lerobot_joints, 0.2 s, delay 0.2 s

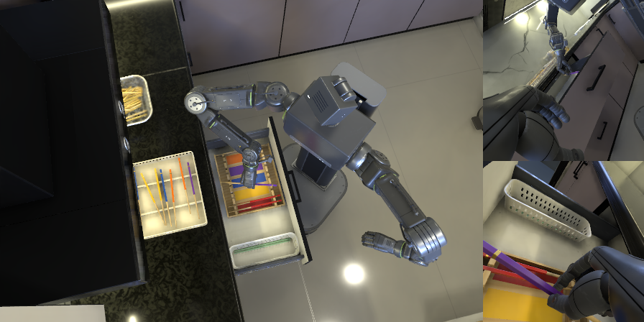R joints 75 57 -125 142 11 -58 83, 304 -130 133, -10 0 -100, 87 48 -8, 0, tips 16 32 105, 18 47 106, 4 29 64, -7 28 54, -17 30 50. L joints -43 133 -56 115 -137 -72 172, 199 389 222, 9 -33 -94, -24 91 -34, 36, tips 13 -15 105, 18 -63 105, 3 -64 106, -10 -64 102, -23 -66 92. Torso joints 703. Base. Camera 696 162 1847, -24 -22 -94, -64 76 -1
{"right_j1.pos": 75.3, "right_j2.pos": 57.3, "right_j3.pos": -125.2, "right_j4.pos": 141.7, "right_j5.pos": 11.4, "right_j6.pos": -58.2, "right_j7.pos": 82.9, "right_grip.pos": 0, "right_thumb_x.pos": 16.4, "right_thumb_y.pos": 31.7, "right_thumb_z.pos": 104.6, "right_index_x.pos": 18.0, "right_index_y.pos": 47.0, "right_index_z.pos": 105.7, "right_middle_x.pos": 4.4, "right_middle_y.pos": 28.7, "right_middle_z.pos": 64.5, "right_ring_x.pos": -7.4, "right_ring_y.pos": 28.0, "right_ring_z.pos": 54.4, "right_little_x.pos": -16.8, "right_little_y.pos": 29.6, "right_little_z.pos": 49.5, "left_j1.pos": -42.7, "left_j2.pos": 133.4, "left_j3.pos": -55.8, "left_j4.pos": 114.8, "left_j5.pos": -137.2, "left_j6.pos": -72.0, "left_j7.pos": 172.1, "left_grip.pos": 45, "left_thumb_x.pos": 13.0, "left_thumb_y.pos": -14.9, "left_thumb_z.pos": 104.8, "left_index_x.pos": 17.8, "left_index_y.pos": -63.3, "left_index_z.pos": 105.3, "left_middle_x.pos": 3.0, "left_middle_y.pos": -64.2, "left_middle_z.pos": 105.7, "left_ring_x.pos": -10.5, "left_ring_y.pos": -64.1, "left_ring_z.pos": 102.3, "left_little_x.pos": -23.0, "left_little_y.pos": -66.3, "left_little_z.pos": 91.5, "t1.pos": 703.4, "forward.pos": 0.0, "left.pos": 0.0, "turn_left.pos": 0.0}

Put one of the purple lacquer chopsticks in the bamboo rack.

{"right_j1.pos": 55.6, "right_j2.pos": 78.4, "right_j3.pos": -123.8, "right_j4.pos": 136.1, "right_j5.pos": -13.4, "right_j6.pos": -30.0, "right_j7.pos": 64.1, "right_grip.pos": 0, "right_thumb_x.pos": 17.1, "right_thumb_y.pos": 39.2, "right_thumb_z.pos": 102.1, "right_index_x.pos": 17.3, "right_index_y.pos": 39.6, "right_index_z.pos": 102.9, "right_middle_x.pos": 4.4, "right_middle_y.pos": 28.7, "right_middle_z.pos": 64.4, "right_ring_x.pos": -7.5, "right_ring_y.pos": 28.2, "right_ring_z.pos": 54.9, "right_little_x.pos": -16.3, "right_little_y.pos": 29.4, "right_little_z.pos": 49.8, "left_j1.pos": -42.8, "left_j2.pos": 133.3, "left_j3.pos": -55.5, "left_j4.pos": 114.7, "left_j5.pos": -137.1, "left_j6.pos": -71.9, "left_j7.pos": 172.2, "left_grip.pos": 45, "left_thumb_x.pos": 12.7, "left_thumb_y.pos": -14.3, "left_thumb_z.pos": 104.1, "left_index_x.pos": 17.9, "left_index_y.pos": -63.4, "left_index_z.pos": 105.4, "left_middle_x.pos": 2.9, "left_middle_y.pos": -64.1, "left_middle_z.pos": 105.7, "left_ring_x.pos": -10.4, "left_ring_y.pos": -63.8, "left_ring_z.pos": 102.2, "left_little_x.pos": -23.3, "left_little_y.pos": -66.6, "left_little_z.pos": 91.4, "t1.pos": 704.5, "forward.pos": 0.1, "left.pos": 0.1, "turn_left.pos": 0.0}
